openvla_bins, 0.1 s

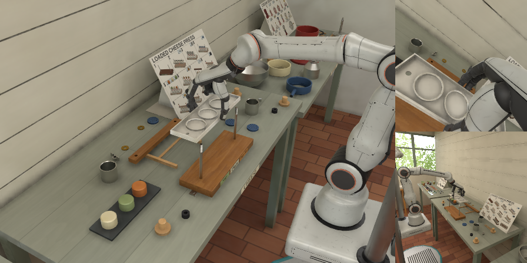R 36 -72 1373, -1 82 57, -87 -29 40, 94, tips 22 9 177, 34 125 179, 9 124 178, -14 61 79, -31 59 72. Camera 1772, 0 -83 -56

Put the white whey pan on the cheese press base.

137 133 126 128 128 128 149 128 128 128 128 128 128 128 128 128 128 128 128 128 128 128
